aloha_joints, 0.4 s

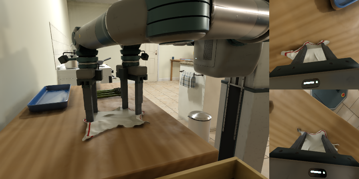R joints 92 -4 -98 93 -89 82 -117, 493 159 13, 0 0 -100, -56 83 0, 70. L joints 88 36 -93 95 88 -86 -123, 638 189 13, 0 0 -100, -6 -100 0, 67. Torso joints 676. Base. Camera 539 742 235, -10 -96 -24, -99 11 -2
[1.538, 0.620, -1.621, 1.663, 1.535, -1.504, -2.153, 0.52, 1.598, -0.069, -1.702, 1.623, -1.558, 1.436, -2.047, 0.55, 0.676, 0.000, 0.000, 0.000]

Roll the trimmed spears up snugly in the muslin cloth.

[1.533, 0.616, -1.622, 1.653, 1.532, -1.500, -2.132, 0.56, 1.592, -0.067, -1.708, 1.627, -1.563, 1.433, -2.011, 0.55, 0.675, 0.000, 0.000, 0.000]
